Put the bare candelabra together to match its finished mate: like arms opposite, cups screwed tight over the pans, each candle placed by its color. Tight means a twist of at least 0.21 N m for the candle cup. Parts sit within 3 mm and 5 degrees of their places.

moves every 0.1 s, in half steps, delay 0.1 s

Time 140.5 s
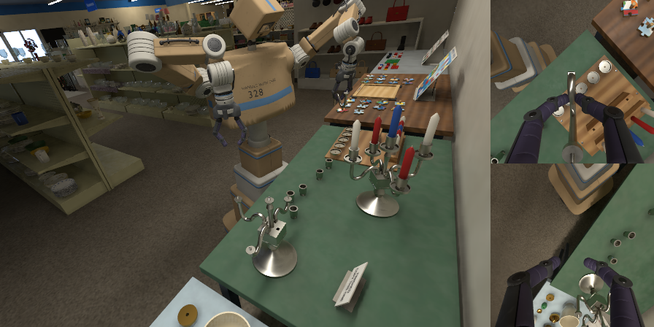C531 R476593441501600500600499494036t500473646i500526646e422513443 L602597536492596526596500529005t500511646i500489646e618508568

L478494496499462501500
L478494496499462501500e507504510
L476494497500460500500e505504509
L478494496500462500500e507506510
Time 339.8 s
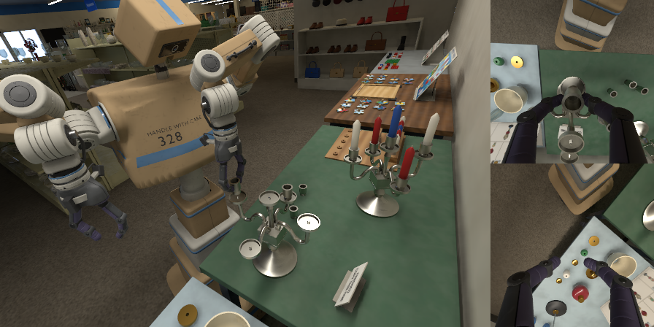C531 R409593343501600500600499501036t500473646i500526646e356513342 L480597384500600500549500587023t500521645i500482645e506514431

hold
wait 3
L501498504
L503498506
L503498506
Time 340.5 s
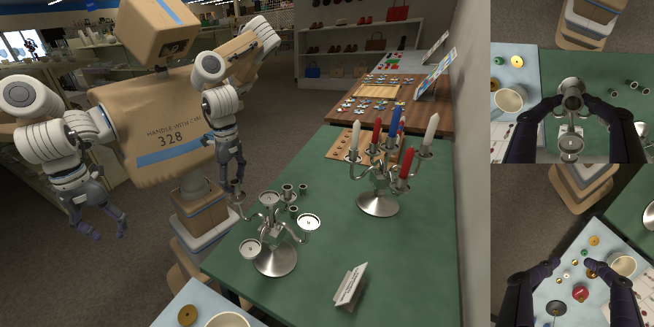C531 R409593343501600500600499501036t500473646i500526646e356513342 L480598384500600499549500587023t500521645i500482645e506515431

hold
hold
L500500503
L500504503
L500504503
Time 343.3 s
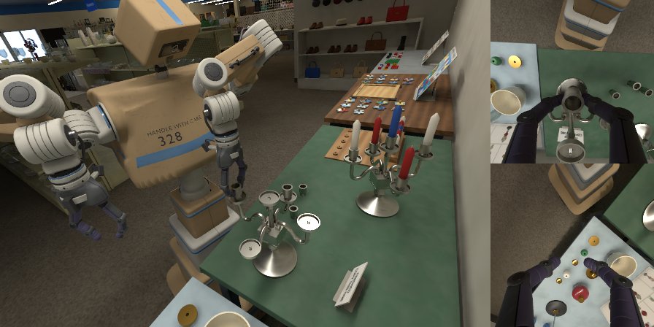C531 R409593343501600500600499501036t500473646i500526646e356513342 L480601384500600499549500587023t500521645i500482645e507517430

Lt500486495i500522491
L501498504500506500500t500488496i500519493
L501498504500512500500t500489497i500518494
L501498504500526500500t500490497i500516494
L501498504500540500500i500515495
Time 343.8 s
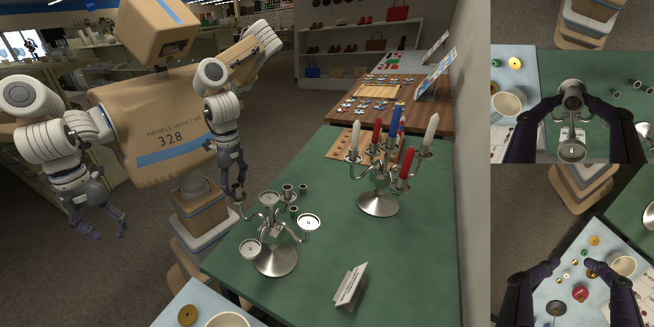C531 R409593343501600500600499501036t500473646i500526646e356513342 L480601384500600500553500585023t500521645i500482645e507517430

L501500504500560500500t500490497
L501498504500578500500t500491497i500514495
L501498504500590500500
L501500504500592500500
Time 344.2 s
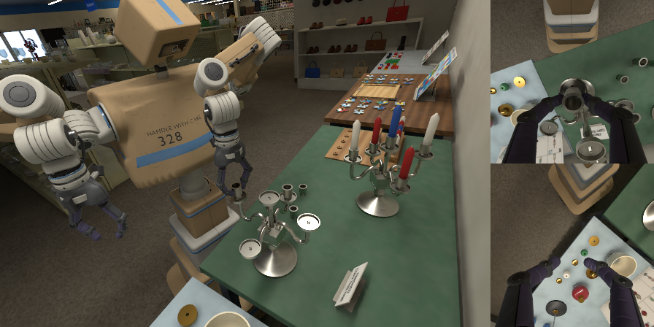C531 R409593343501600500600499501036t500473646i500526646e356513342 L480601384500600500582500558023t500522645i500481646e506515431

L500500503500592500500i500513495
L501498501500592500500
L501498501500590500500t500492498
L501498501499592499500
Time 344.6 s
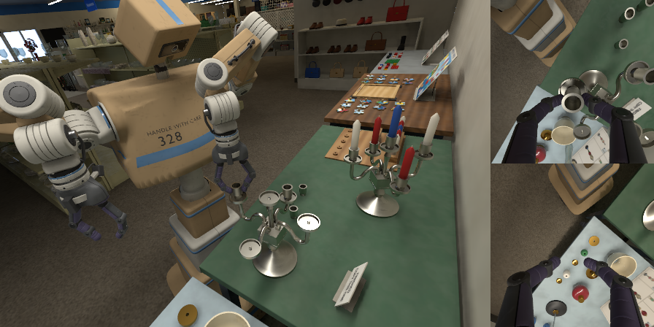C531 R409593343501600500600499501036t500473646i500526646e356513342 L480601384500600500600500496024t500521645i500481646e504512432

L500498503499592499500
L501498504500592500500e496496501
L503500503500590500500
L501498501499592501500e499502499
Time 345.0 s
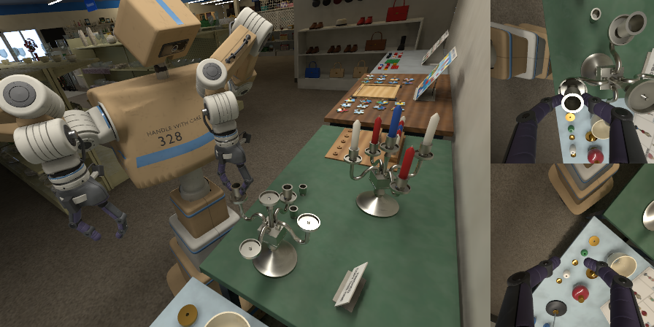C531 R409593343501600500600499501036t500473646i500526646e356513342 L480601384500600500577500436024t500521645i500481646e502509433

L501498501500592500500
L501498501500590500500e496502498
L501498501500590500500
L500498503500592500500e499500499
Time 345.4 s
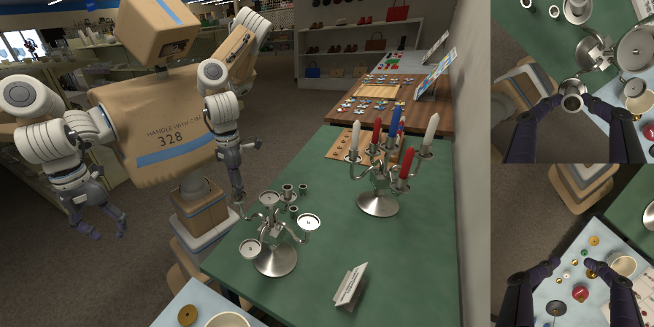C531 R409593343501600500600499501036t500473646i500526646e356513342 L481601383500600500521500402024t500521645i500480646e502509433

L501498504499592499500
L501500504500592500500e499500499
L501498504500592500500
L500498503500590500500e499502499
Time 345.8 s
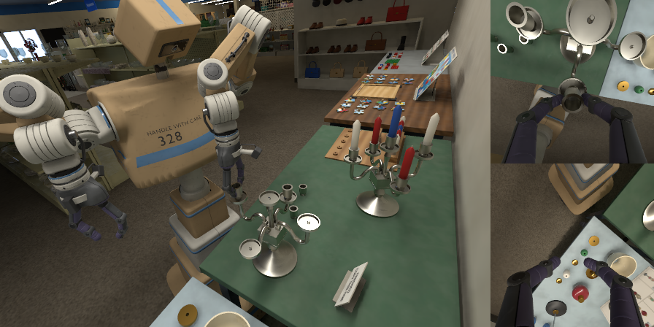C531 R409593343501600500600499501036t500473646i500526646e356513342 L480601383500600500457500410024t500521646i500481645e501508433

L500498503500592500500
L500500503500592500500e499502499
L500498503500592500500
L501498501500590500500e499502499
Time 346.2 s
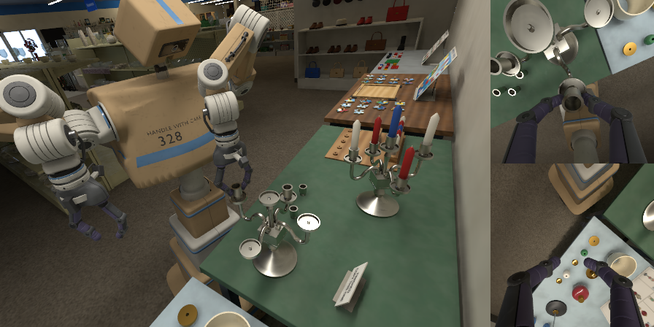C531 R409593343501600500600499501036t500473646i500526646e356513342 L480601383500600500411501455024t500521646i500481645e500507434

L503498503500592500500
L501498504499594501500e500502500
L500498503500500500500e499502499
L500498503
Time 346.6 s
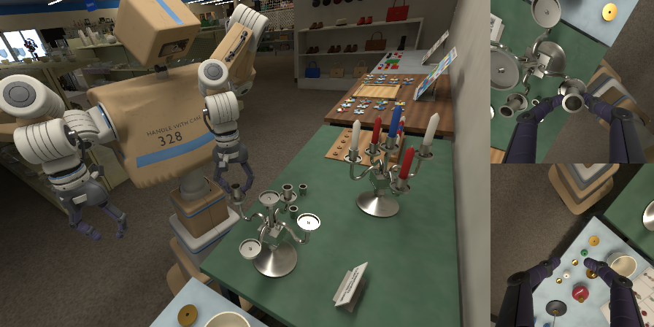C531 R409593343501600500600499501036t500473646i500526646e356513342 L480601384500600500402500518024t500522646i500481645e500507434

hold
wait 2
Li500512496
Lt500496499i500506499
Lt500501500i500499500
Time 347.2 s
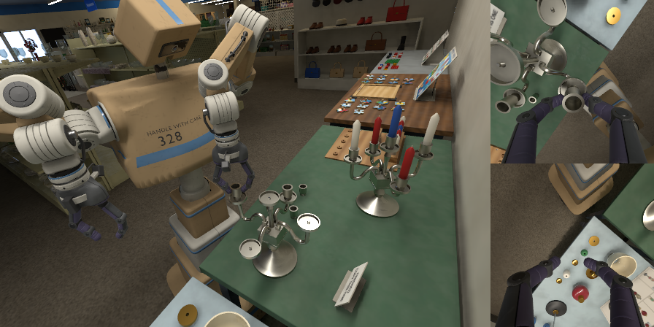C531 R409593343501600500600499501036t500473646i500526646e356513342 L480601383500600501400500501026t500523646i500480646e500507434

Lt500502500i500498500
Lt500504500i500496500
Lt500504500i500496500
hold
Li500496500
hold
Li500497501
hold
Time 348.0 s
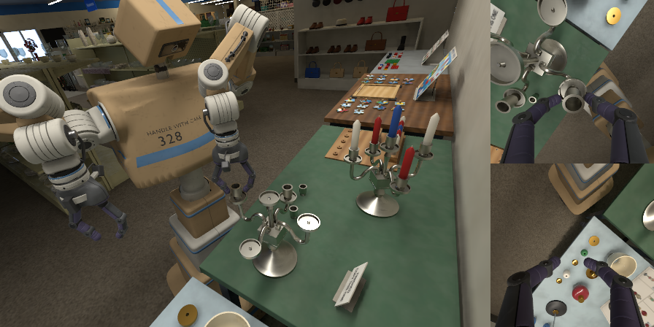C531 R409593343501600500600499501036t500473646i500526646e356513342 L480601383500600501400500501037t500527646i500474646e500507434

hold
L500496503500488500500
L500496503500476500500
L501498504500460500500
L501498504499446499500
